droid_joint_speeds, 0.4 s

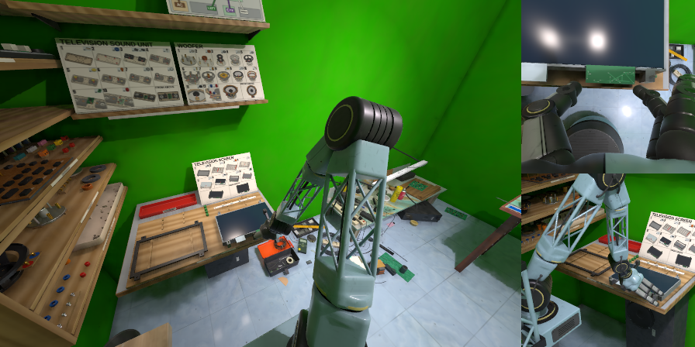R joints 45 31 32 142 17 -21 52, 584 -114 52, 53 -2 -85, -1 -100 1, 92, tips 0 -59 176, 30 118 163, 0 56 178, -30 126 156. Torso joints 505. Base. Camera 22 167 838, 77 -34 -54, -40 -91 0

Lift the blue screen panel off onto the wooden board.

[-0.02, 0.02, -0.02, -0.04, 0.01, 0.02, -0.01, 0.40, 0.000, 0.000, 0.000, 0.000, -0.003, 0.002, 0.000, 0.000, 0.000, 0.000, 0.000, 0.000, 0.000, 0.000, 0.000, 0.000]
